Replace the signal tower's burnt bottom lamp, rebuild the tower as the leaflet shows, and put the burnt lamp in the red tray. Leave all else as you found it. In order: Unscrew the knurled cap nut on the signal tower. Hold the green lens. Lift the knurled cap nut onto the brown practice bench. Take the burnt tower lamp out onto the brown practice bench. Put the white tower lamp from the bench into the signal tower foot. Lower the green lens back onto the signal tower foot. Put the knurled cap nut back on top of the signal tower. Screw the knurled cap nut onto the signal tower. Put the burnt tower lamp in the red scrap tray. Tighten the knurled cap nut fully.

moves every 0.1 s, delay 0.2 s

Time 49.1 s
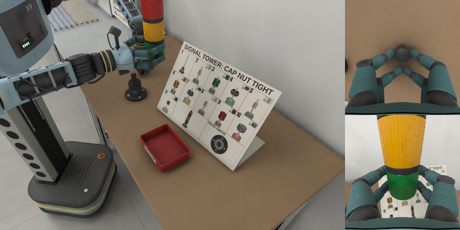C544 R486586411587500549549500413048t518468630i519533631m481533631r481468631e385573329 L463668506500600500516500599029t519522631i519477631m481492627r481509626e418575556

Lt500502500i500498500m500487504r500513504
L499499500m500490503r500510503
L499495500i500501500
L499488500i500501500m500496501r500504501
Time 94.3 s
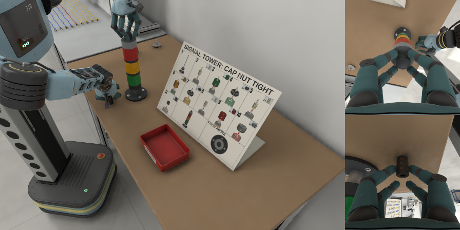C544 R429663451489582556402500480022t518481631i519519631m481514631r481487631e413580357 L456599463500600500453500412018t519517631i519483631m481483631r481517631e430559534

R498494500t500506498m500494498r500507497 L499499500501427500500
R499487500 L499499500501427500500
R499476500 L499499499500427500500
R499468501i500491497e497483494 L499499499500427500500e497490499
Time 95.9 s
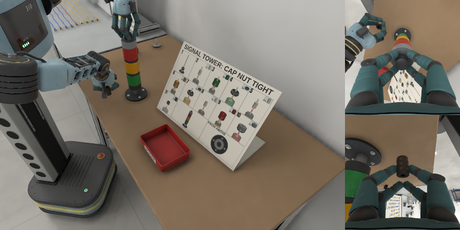C544 R429650451489582556402500480017t518484631i519517631m481509629r481494628e412573354 L456599463500600499545501589012t519514631i519486631m481486631r481514631e425547533

L499499500500512500500t500493497i500511495m500512495r500489495
L499500501500543500500t500491496i500515493m500516492r500485493
L499499501500563500500m500514493
L499499501500571500500t500493497i500514494m500514494r500487494e505510501
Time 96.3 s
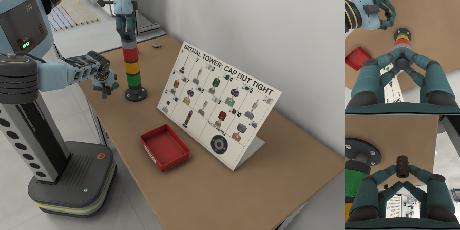C544 R429650451489582556402500480017t518484631i519517631m481509629r481494628e412573354 L456599463500600500513500599003t519509630i519490630m481490630r481510630e425546533

L498499501500573500500
L498499501500574500500
L498499501500574500500
L499499501500574500500
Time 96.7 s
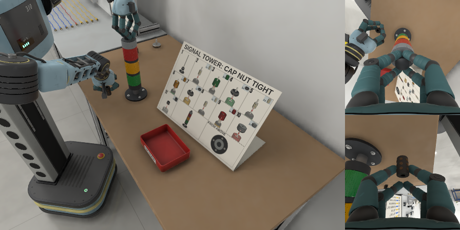C544 R429650451489582556402500480017t518484631i519517631m481509629r481494628e412573354 L456599463499600500572501570000t519507629i519491629m481492630r481508629e426548533

L499499501499574500500e504509500
L499499501499574499500
L499499501499574499500
L499499501500575499500
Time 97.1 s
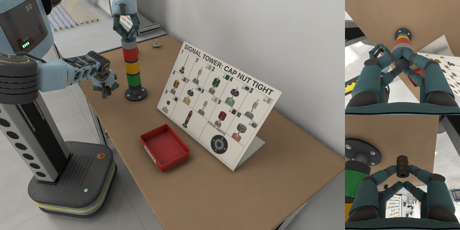C544 R429650451489582556402500480017t518484631i519517631m481509629r481494628e412573354 L456599463499600500599501484000t519507629i519492629m481493630r481508629e428552534

L499499501500575500500
L499499501500575500500
L499499501500574500500e503507499
L499499501500574499500
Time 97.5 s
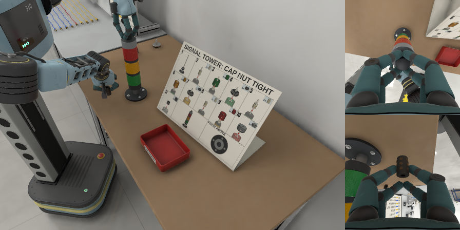C544 R429650451489582556402500480017t518484631i519517631m481509629r481494628e412573354 L456599463500600500563500422000t519507629i519492629m481493630r481508629e429555534

L499499501500574499500
L499499501500574500500
L499499500500574500500
L499499500500574500500e502507499
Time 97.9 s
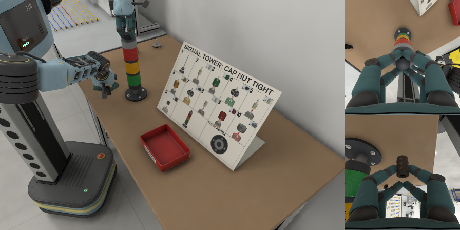C544 R429650451489582556402500480017t518484631i519517631m481509629r481494628e412573354 L456599463500600500485500401000t519507629i519492629m481493630r481508629e430558534

L498499500499574500500
L498499500500574500500
L498499501500574500500
L498499501500575500500
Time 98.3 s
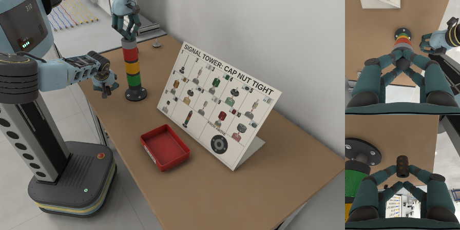C544 R429650451489582556402500480017t518484631i519517631m481509629r481494628e412573354 L456599463501600500417501444000t520507629i519492629m481493629r481508629e431560534

L498499501500575500500e502506499
L498499501500574500500
L498499501500574500500
L498499501500570500500
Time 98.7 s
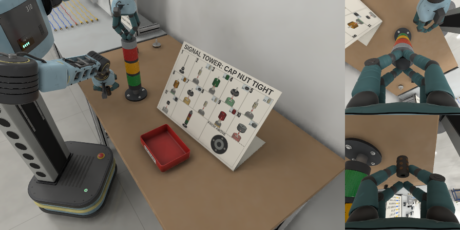C544 R429650451489582556402500480017t518484631i519517631m481509629r481494628e412573354 L456599463500600499406501533000t520507629i519492630m481493629r481508629e432563533

L498499501500551500500
L498499501500529500500
hold
hold
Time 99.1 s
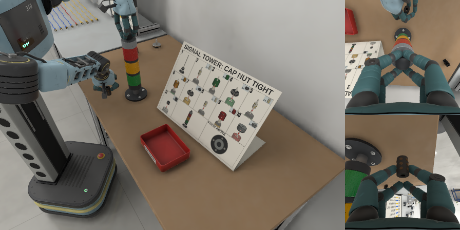C544 R429650451489582556402500480017t518484631i519517631m481509629r481494628e412573354 L456599463500600499450501586000t520507629i519492630m481493630r481508629e432565533

hold
hold
R503499495500503500500 L498499501501495500500t499495498i500511495m500510495r500489495
R508497488500505500500 L498499501501488500500t499501500i500503498m500502498r500497498
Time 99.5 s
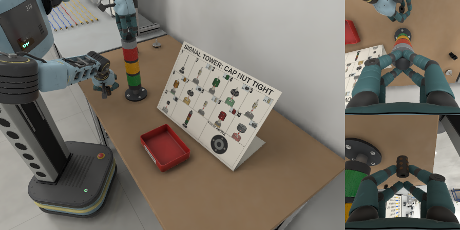C544 R429650451489582556402500480017t518484631i519517631m481509629r481494628e412573354 L456599463500600499455501589000t520507629i519492630m481493630r481508629e432565533

R518495475500511500500 L498499501500469500500t499508502i500494501m500493501r500506501
R527494463500515500500e482496475 L498499501500450500500t499509502i500491501m500491501r500509502e498493501
R534493454500519500500e478494472 L499499501500435500500t499509502i500491501m500491501r500510502
R538492449500521500500 L499499500500428500500i500492501m500492501r500509502
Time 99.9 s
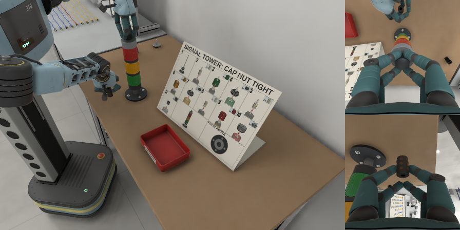C544 R434649445494582557401500490017t518484631i519517631m481509629r481494628e409573349 L456599463500600499433500575008t519513630i519488630m481488630r481511630e432565533

R540492447500522500500 L499499500500427500500t500502501m500496501r500504501
R540493447499522500500 L499500500500427500500t501500500i500499500m500499500r500501500
R540494447499522500500 L499500501500427500500t500499500i500501500m500501500r500499500
R540494447499522499500e482497485 L499499501500427500500i500502500
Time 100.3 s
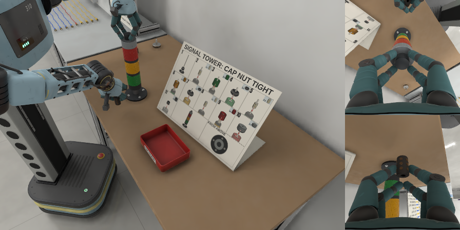C544 R447647428507582557401499513017t518484631i519517631m481509629r481494628e400571340 L456599463500600500400500504021t518518632i519481631m481481631r481518631e431562533

R540495447500522499500e485498488 L499499501500427500500e498491499
R541495447500522499500 L499499500500427500500m500501500
R541496448500522500500i500490496 L499499500500427500500
R541497448499522500500 L499500500500427500500
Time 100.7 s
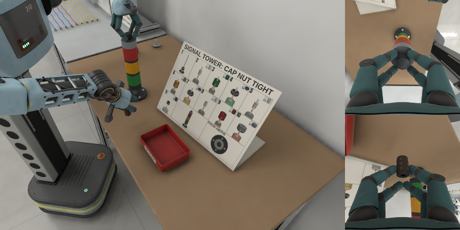C544 R460645410521582554407500537017t518484631i519517631m481509629r481494628e394571335 L456599463500600500429500430018t518517631i519483631m481482631r481517631e430560534

R540497448499522500500 L499500501500427500500
R540497448499522500500e500499500 L499500501500427500500e498491498
R539497449499522499500e501499501 L499499501501427500500
R537497452499521499500e506500504 L498499501501427500500
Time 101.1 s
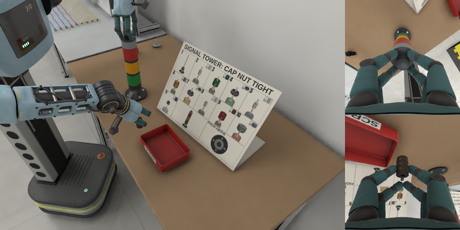C544 R472644395532582548417499556017t518483631i519516631m481509629r481494628e393572334 L456599463500600500492500400018t518517631i519483631m481483631r481517631e430558534

R530497461499517499500e506501504 L498499500500427500500
R522498472499512500500e505501504 L499499500500427500500
R512498485500507500500e504501503 L499499501500427500500
Re502500502 L499499501500427500500
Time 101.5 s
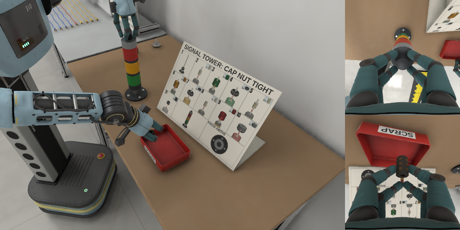C544 R485644379542582539432500573017t518483631i519516631m481509629r481494628e393572334 L456599463500600500574500433018t518517631i519483631m481483631r481517631e429554534

L499500501500427500500
R499499500499501499500 L499500501500427500500
L499499501500427500500
L499499501500427500500e496489498
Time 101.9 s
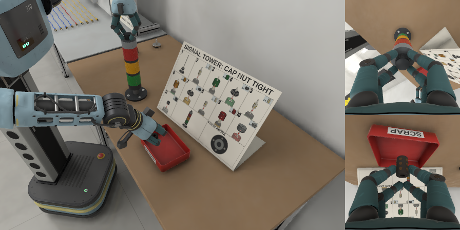C544 R486644377543582538434499575017t518483631i519516631m481509629r481494628e394572335 L456599463500600500600500498018t518517631i519483631m481483631r481517631e428552534

L499499501500427500500
L499499500500427500500t500494500i500505500m500505500r500494500
L498499501500427500500
L499500501500431500500t500494500m500505500r500494500
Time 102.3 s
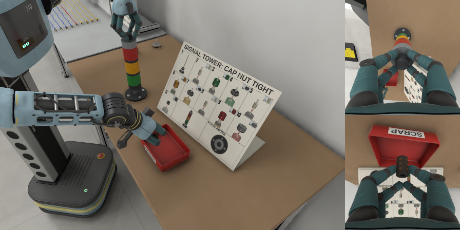C544 R486644377543582537434500576017t518483631i519516631m481509629r481494628e394571335 L456599463500600500562500578016t518516632i519484631m481483631r481517631e426548534

L499500501500450501500t500498499i500501499m500501499r500498499
L499499501500475500500t500495498i500506498m500507498r500493498
L499499501499512500500t500491496i500512495m500513495r500489495e501500499
L499499501499542500500t500492497i500511496m500512496
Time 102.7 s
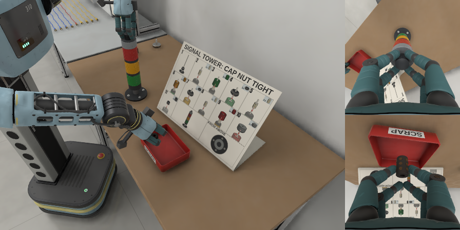C544 R486644377543582537434500576017t518483631i519516631m481509629r481494628e394571335 L456599463500600500507500600008t518512631i519487631m481487631r481511631e425546533

R499499501 L499499501499563500500t500493497i500510496m500511495r500490495
L499499501500571500500t500493497i500511495m500511495r500489495
L498499501500574500500t500492496i500512494m500512494r500488494
L498499501500574500500t500492496i500513494m500513494r500487494
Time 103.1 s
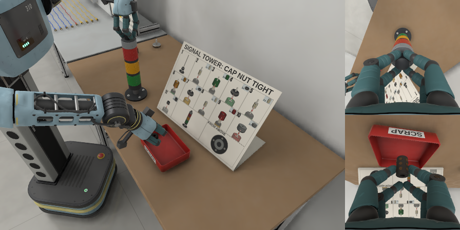C544 R486644377543582537434500576017t518483631i519516631m481509629r481494628e394571335 L456599463499600499548501588002t519509630i519490630m481491630r481508630e425547534

L498499501500574499500e504509499
L498499501500574499500t499492497
L498499501500574499500
L498499501500574500500
